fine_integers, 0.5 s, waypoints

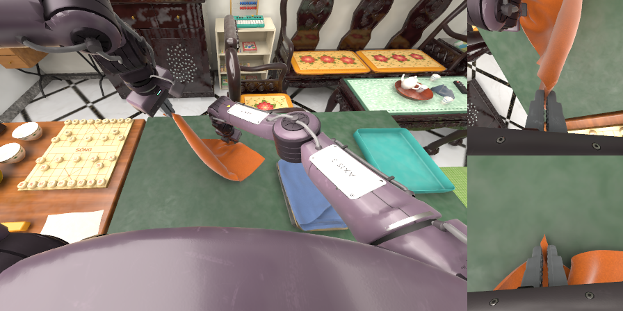R 625 29 778, 35 -16 -92, -42 -91 0, 6. L 479 211 1087, 31 0 -95, -86 43 -28, 3. Base. Head 2 58. Camera 125 5 1413, 53 2 -85, 4 -100 0
62516,2896,77805,29317,-6467,5859,601,47902,21107,108676,-15344,24231,-2480,280,0,0,0,374,10039

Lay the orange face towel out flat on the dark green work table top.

62104,2664,80734,29434,-6653,5746,474,48103,22342,108827,-14323,24983,-2772,228,-5,-23,4,384,10040
